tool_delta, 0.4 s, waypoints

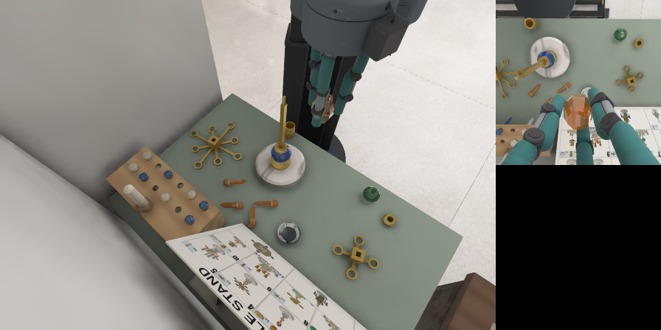R 101 358 312, 0 100 -1, 100 0 2, 36. Base. Camera 706, -6 86 50, 100 7 0

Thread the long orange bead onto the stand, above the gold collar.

R585448504500501500496 B500500500
